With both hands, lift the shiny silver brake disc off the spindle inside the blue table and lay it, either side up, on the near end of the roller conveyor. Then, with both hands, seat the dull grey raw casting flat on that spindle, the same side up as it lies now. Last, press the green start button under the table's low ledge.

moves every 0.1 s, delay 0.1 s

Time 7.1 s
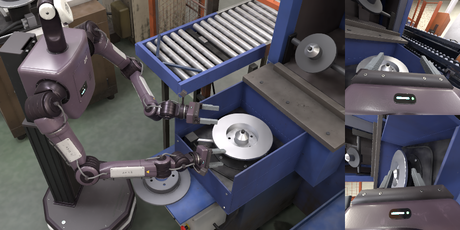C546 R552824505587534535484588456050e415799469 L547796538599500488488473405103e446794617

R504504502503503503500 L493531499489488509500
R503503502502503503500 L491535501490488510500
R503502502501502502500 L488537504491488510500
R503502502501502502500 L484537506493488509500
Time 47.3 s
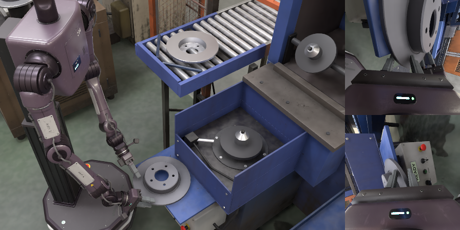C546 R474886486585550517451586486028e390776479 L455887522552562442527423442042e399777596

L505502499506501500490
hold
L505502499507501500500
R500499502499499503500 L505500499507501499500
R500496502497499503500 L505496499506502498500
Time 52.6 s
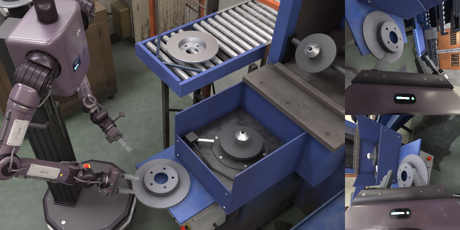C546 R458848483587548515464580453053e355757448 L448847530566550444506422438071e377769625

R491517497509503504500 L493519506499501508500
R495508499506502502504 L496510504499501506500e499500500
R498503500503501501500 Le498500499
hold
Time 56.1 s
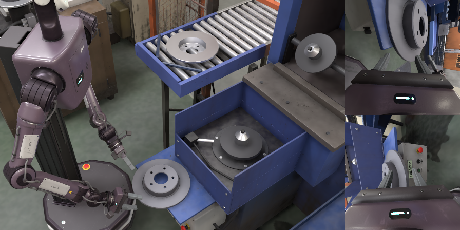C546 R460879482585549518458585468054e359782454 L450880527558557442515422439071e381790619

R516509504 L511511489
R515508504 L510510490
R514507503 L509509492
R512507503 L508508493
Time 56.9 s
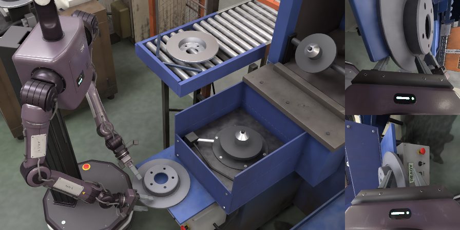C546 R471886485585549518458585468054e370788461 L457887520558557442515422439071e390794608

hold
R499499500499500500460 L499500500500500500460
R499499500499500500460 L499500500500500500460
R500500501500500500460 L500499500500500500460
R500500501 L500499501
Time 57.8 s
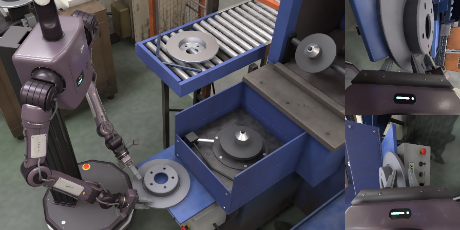C546 R472886485586548519459586469029e371789461 L457887520558556441516422440046e390794608

L501501500504500500490
R499500501 L502501499505500500490
L501501499506500500490
L502501499506501500490
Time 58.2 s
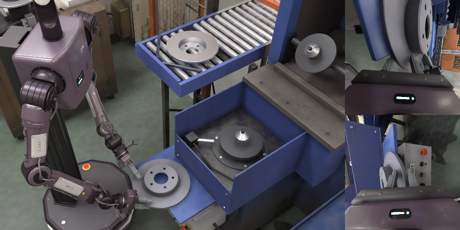C546 R472886485587546519461586469028e371789462 L457887521559554440515419443042e390794608

hold
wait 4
R499498501497500503500 L501498499506501498500
R498495503495500501500 L501495499505501495500
R498491506493499498500 L501491499505502492500
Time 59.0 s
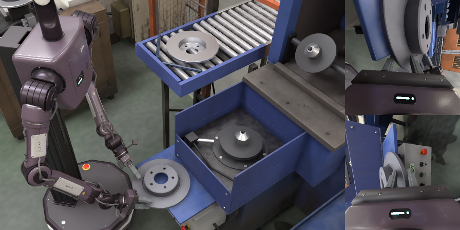C546 R472886485587546519461586469028e371789462 L457887521559554440515419443042e390794608

R497487510492498496500 L502486499505502489500
R497485513491497495500 L502483498505502487500
R497484516490497495500 L501483496505501486500
R498484517490497495500 L503482495506501485500
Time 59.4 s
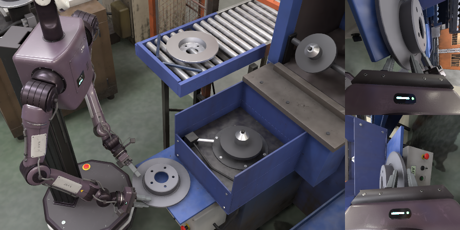C546 R471883485590542514467585459026e369789463 L457884522566546440505418442041e388794608

R499484517490497494500 L504480494507500484500
R500484517490496493500 L506479494508500484500
R501483517489495492500 L508478494509500484500
R502483515488495492500 L506482491508499485500
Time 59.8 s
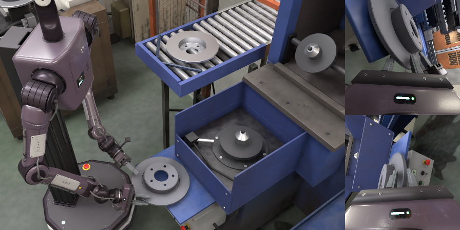C546 R470879486593535509474581447027e367789465 L457879523575533443489421439041e386794605

R502485513487495492500 L505484490509499486500
R503484513487495491500 L505485489510499487500
R502485513487496492500 L505486490511499488500
R502487514488496493500 L504489490512499491500
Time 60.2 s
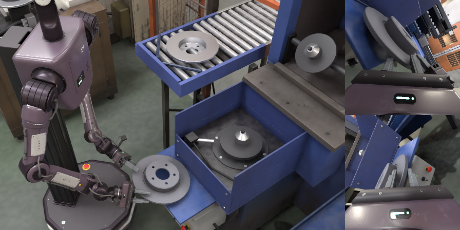C546 R471875487596528505482574436031e367790467 L458873523584519449478426436041e386794599

R501488514489495494500 L504490491513500492500
R500488514 L504491491513501492500
hold
L503492492
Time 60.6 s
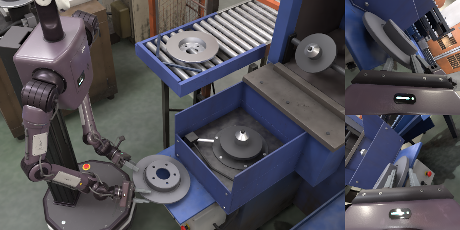C546 R472874487597524503484570431034e368791469 L458872522586517451478427435042e385793597

hold
R500489514494495496506 L503492492513502492506
hold
R500489515
R500490515 L503493492512502492506
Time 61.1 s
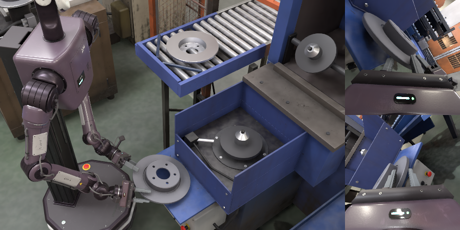C546 R472873487597524503484570430034e368791469 L458872522586517451477428434043e385793597

R500491515 L503493491510502494506
R502490514496496496506
L503493492508502495506
R502490514498497497506
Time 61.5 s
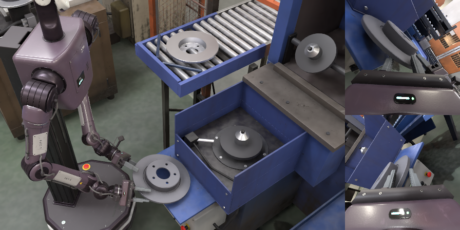C546 R472873488597524503486567428037e368791469 L458872522587518453476432431047e385793596

R503490514 L503493492506503495506
R503490512499497497506
R503490512
hold
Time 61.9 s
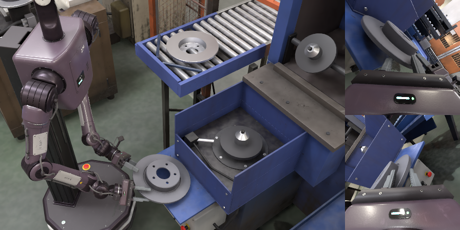C546 R472873489597524504486567427037e368791470 L459872522587518453476433430047e385793595

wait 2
R503490512 L503493492
R503490514 L503493491
R503490515 L504493491
R503490516 L504493490505503496506
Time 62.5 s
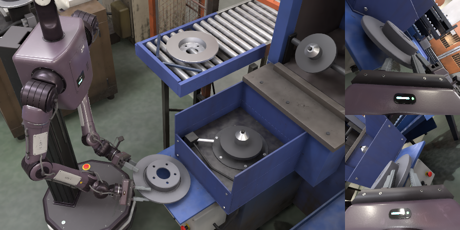C546 R472873490597524504486567427037e368791470 L459872522587518454476433430048e385793595

R503490515 L503493490
R502491514 L503493490
hold
hold
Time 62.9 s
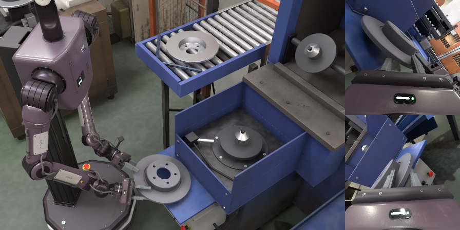C546 R472873491597523504487567427038e369792471 L459872522587518454476433429048e385793594

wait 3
R503491512499498498490 L503493490505504496490
hold
hold
R503490512
R502490512499498498500 L502492491505504495500
R502488511499498497500 L502491492506503493500
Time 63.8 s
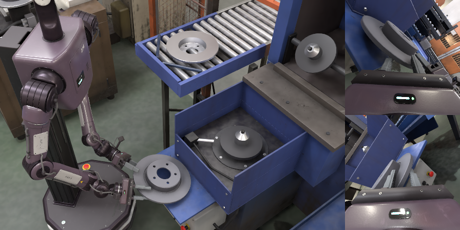C546 R472873491597522504488568428036e369792471 L459872522587518454476433430048e385793595

R501485509499498495500 L502489493506503492500
R500482508499498493500 L502487494507503490500
R500480507499498491490 L502485496508503488500
R499477505499497489500 L502482497509503486500
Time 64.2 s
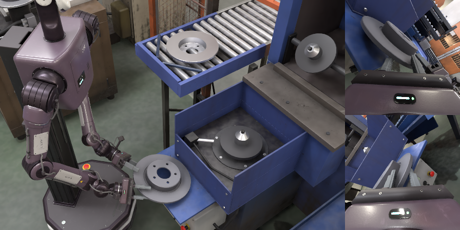C546 R472872491598522504487569429035e368791471 L459871522587517454476432430048e385793595

R500474505 L502479497510503485500
R501472505 L503476496
R501464504 L503474496
R500463504 L502473495
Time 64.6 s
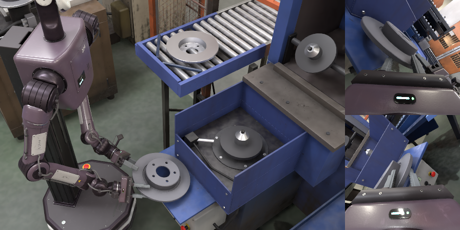C546 R471868491598521504487571430034e366790469 L458867522587517453476432431048e383793598

R500468504 L502472495511503486500
R500462503 L501470494
R499453501 L501462492
R500448501 L501456492
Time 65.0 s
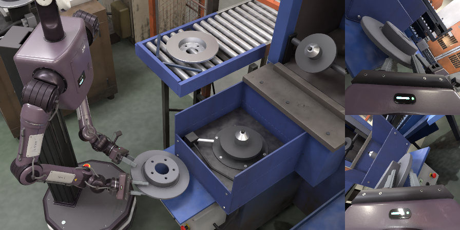C546 R469860489598522504487570430034e361786462 L457859521587517453476431432048e380792604

R501445503 L502454494
R502444504 L503453495e501499514
R503443506 L504452496
R502443506 L504453497
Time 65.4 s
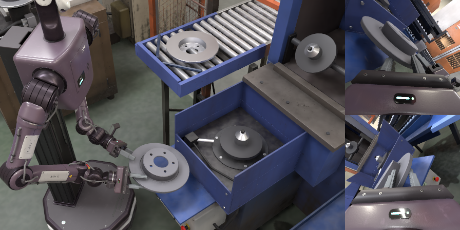C546 R469844488598521503487570430034e357779452 L457843519587516453476431432048e377790612

R502444507 L503453497
R502447507 L503456497
R502453506 L503462497
R501461506 L503470497
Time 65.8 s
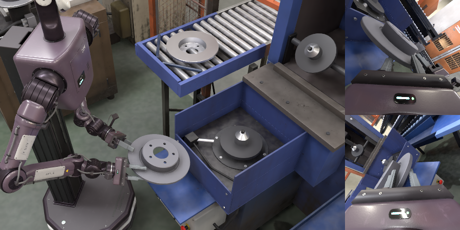C546 R469830488598521504487570430034e355773445 L457829519587516453476432431048e375788619

R501471506 L503480497
hold
hold
hold
hold
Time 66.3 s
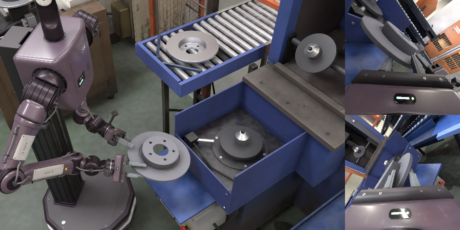C546 R469825488598521504488570430034e354770443 L457824519587516453475432431048e375788620

hold
R507478506 L507487497
R513475506 L513484497511502487500
R520472505497496490500 L520481496511501486500
R525471505497495489500 L524480495
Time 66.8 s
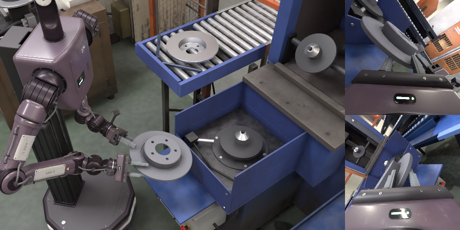C546 R472824488598521504488571430034e355771442 L460823519587516454476431431048e376788620

R530468505 L529477495511501486500
R534465505498495490500 L533474495511500486500
R537463505497494489500 L536472495511500486500
R539462505497494489500 L537471496512500486500
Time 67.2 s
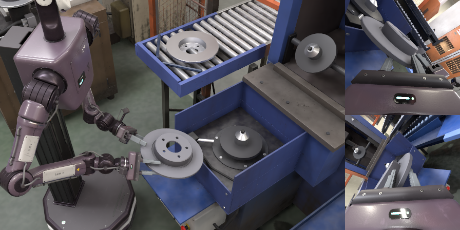C546 R486819487597522507489571430034e361773441 L473818518588517456479431431048e380791617

R540461505497494489500 L538470496512500487500
R540459505497494489500 L538469496511500486500
R539459505497494488500 L537469496511500486500
R538459505498494488500 L536468497511499486500
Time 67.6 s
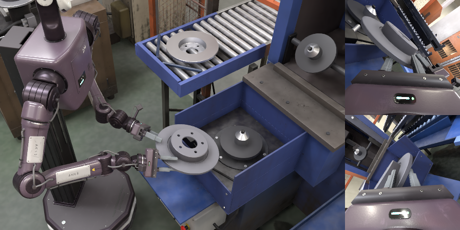C546 R504812487597522511492571430034e372776441 L489811518590517460482431430048e388793612

R538458506497494489500 L536467497511499487500
R538457506497494489500 L536466498511499487500
R538456506498494488500 L535466498512499486500
R537455506498494488500 L535465499512499486500
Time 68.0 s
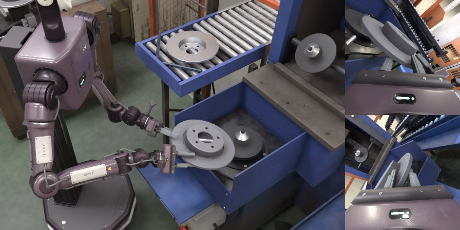C546 R521805488596523516494571430034e384778442 L505803517592518464486432428048e396795605

R536454506497494488500 L534464499511499487500e531500485
R536453507498493488500 L534463499512499487500e532498484
R536452507498493488500 L533463499512499487500e534497485
R535451507498493488500 L532462500512499487500
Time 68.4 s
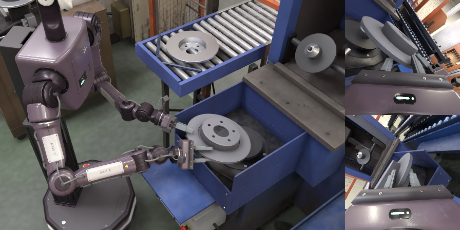C546 R538797489595523521498571430034e398778444 L521795518593519469489432428048e405796598

R534450508498493488500 L531461500512498487500
R534448508498493487500 L530460501512498487500
R533447509498493487500 L530459501512498487500
R531447510499493488500 L528458502512498488500
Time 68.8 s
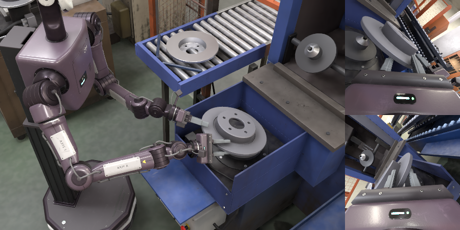C546 R555787491593523527503571430034e413774448 L536786518595518475494432427048e415794590

R530445512499492488500 L527457503513497488500
R529443513499492487500 L525456504512497488500e539486494
R527442514499492487500 L523455505512497488500e542484500
R525441516499492488500 L521454507513497489500
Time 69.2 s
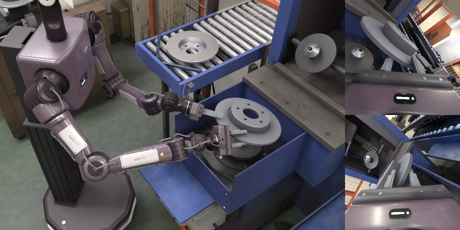C546 R570776494591523534508571430034e429767452 L549775520597519482499432427048e427790583

R522439519500492488500 L519452509513497489500
R519436521500491487500 L515451511513496489500e538481504
R513436524500490487500 L508450513513495489500e537481507
R508435527500490487500 L503449516513495490500e533481508
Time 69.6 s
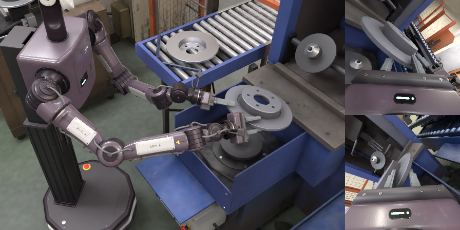C546 R582763501587523543515572432034e442755459 L558761524598519492507432427048e439783580

R500436528500491487500 L497451517514496490500e530482512
R494439527501492487500 L492454517514496491500e524485511
R490445525501492488500 L488461515514497491500
R488450522501493488500 L486466513514498492500
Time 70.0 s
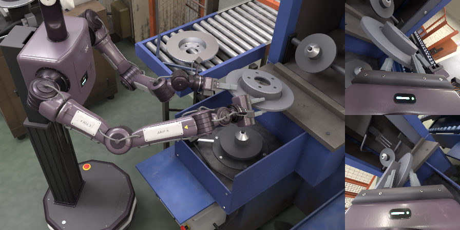C546 R584749511582523553522572434034e449745463 L558747532598519502515433428048e448777581

R487456517501495488500 L487471510515499492500
R488463512502496489500 L489477506516501493500
R490471507 L493484502516502495500
R493476503501497490490
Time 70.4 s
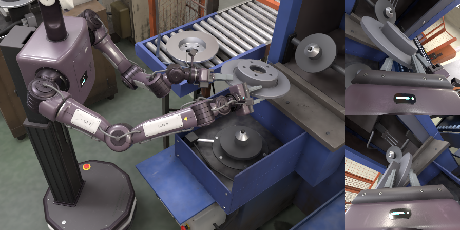C546 R581741518580521556527571435033e450742464 L554740537598516508517431430048e450775580

hold
R493479502502497490500
hold
hold
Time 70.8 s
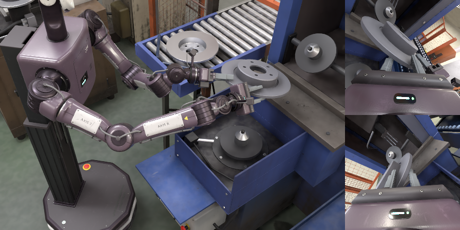C546 R581741517580522556526571435033e451741464 L554741537598517507517431430048e450775580

hold
hold
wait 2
R493481502 L496492498
R492485503e503506506 L495497498e507504509
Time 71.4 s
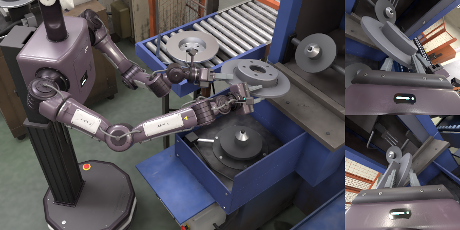C546 R581741517580522556526571435033e451742464 L554740537598516507517431430048e450775580

R492491503e503512506 L495502498e507511508
R493496503e503515505 L496507498e507515508
R494499502e503516504 L497510498e507517509
R493503502e502520504 L497514498e505520510
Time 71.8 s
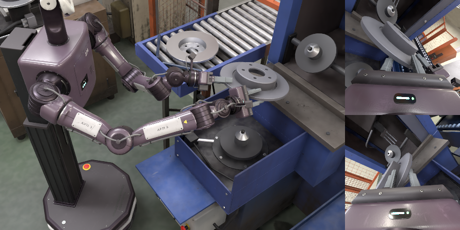C546 R581746518580522556526571435033e451747464 L554746537598516508517431430048e450781580

R492505502e502521505 L496517498e504520510
R492502503e502519505 L495513498e505518510
R492498503e503516504 L495509499e507516509
R492495503e503516504 L496507498e508516508
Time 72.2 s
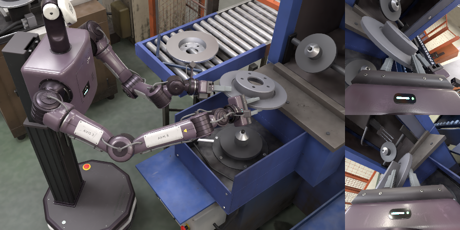C546 R581758517580522556526571435033e450757464 L554757537598517507517431430048e449791581

R493496502e503517504 L496508498e507517508
R493498502e503518505 L497510498e507518508
R493500503e502518504 L497512498e507518509
R493500503e502518504 L497512499e506518509
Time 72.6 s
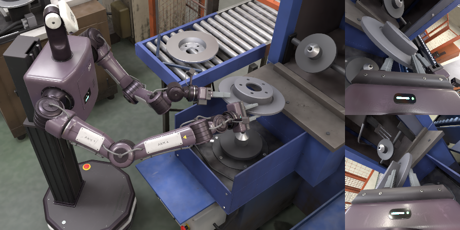C546 R581765517580522556526571435033e450766465 L554764537598516507517431430048e449799581

R493498503e503517504 L496510499e507517508
R493497503e503518504 L496509498e507517508
R493498502e502518504 L496510498e507518508
R493499502e502519504 L497510498e507518509
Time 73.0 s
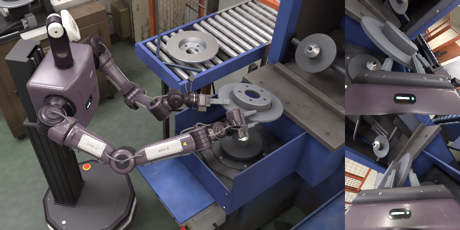C546 R581774518580522556526571435033e450775464 L554774537598516507517431430048e449809581

R493500502e502519504 L497512498e506518509
R494497503e502517504 L497509498e507517509
R493497503e502517504 L496509499e507517508
R493496503e502518504 L496508499e507517508
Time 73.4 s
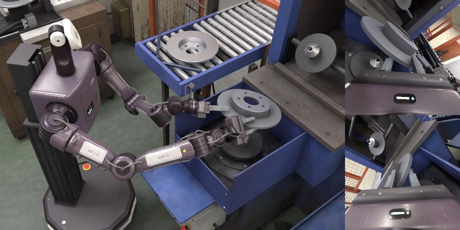C546 R581785517580522556526571435033e450784465 L554784537598516507517431430048e450818581

R493499502e502519504 L497511498e506518509
R494499502e502518504 L497510498e507517509
R494497503e502517504 L497509498e507517508
R494493503e503516503 L497505499e508516507
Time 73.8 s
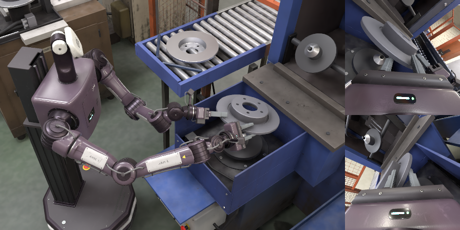C546 R581794517580522556526571435033e450793465 L554793537598516507517431430048e450827581

R493489503e502513503 L497501499e508512507
R493483503e502508504 L497495498e507505508
Re502501504
R493478503
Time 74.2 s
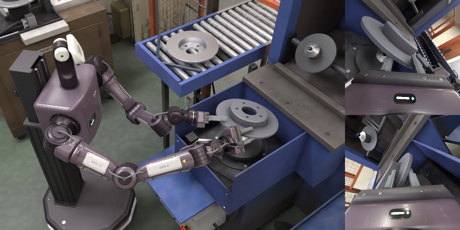C546 R581799517580522556526571435033e451800465 L554798537598517507517430430048e450833580

hold
hold
hold
L497491499
